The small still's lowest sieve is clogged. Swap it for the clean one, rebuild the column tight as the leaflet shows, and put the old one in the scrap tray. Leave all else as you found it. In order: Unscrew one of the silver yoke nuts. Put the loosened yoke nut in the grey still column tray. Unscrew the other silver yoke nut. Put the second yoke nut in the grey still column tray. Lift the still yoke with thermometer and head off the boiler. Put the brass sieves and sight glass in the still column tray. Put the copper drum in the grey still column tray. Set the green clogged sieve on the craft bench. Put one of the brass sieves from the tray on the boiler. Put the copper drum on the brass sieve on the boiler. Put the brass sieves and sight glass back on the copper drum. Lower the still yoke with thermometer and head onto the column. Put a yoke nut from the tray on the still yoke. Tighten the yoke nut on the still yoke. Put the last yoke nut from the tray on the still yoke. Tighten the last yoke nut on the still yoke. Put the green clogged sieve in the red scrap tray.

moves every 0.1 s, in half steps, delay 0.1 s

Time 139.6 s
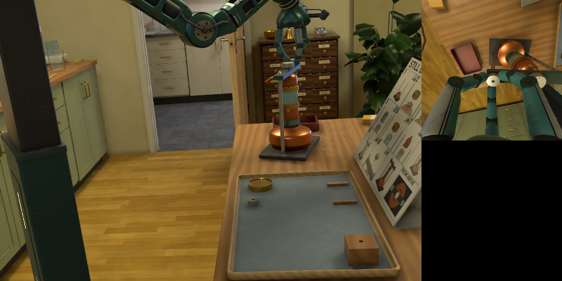C518 R558555613501600501421501438022t500483653i520512654m484509654e489526578

Rt500508496i487492494m511494494
Rt500509494i485491492m513493492
Rt500509495i486492493
R500500500500490500500m512494493
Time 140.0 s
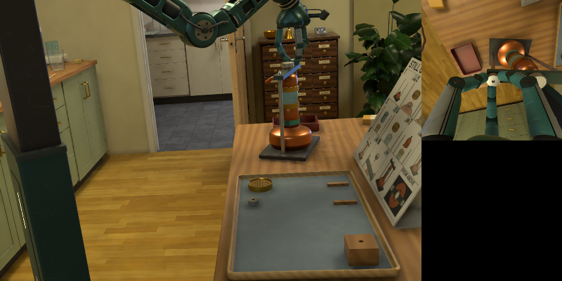C518 R558555613500600501422501438020t500484652i519511653m485509653e489526578

R498498499500474500500
R498498499500454500500t500508496
R500498500500436500500
R500498500500428500500
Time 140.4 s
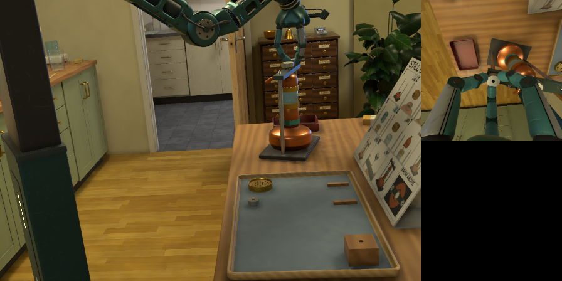C518 R558555613500600500443500418020t500484652i519511653m485509652e492524576

R500498500500428500500t500509496m513493493
R500498500500426500500t500510495i485491492m514492492
R500498500500426500500t500508496i487493494m512494494
R500498500502426501500t500510496i486492493m513493493
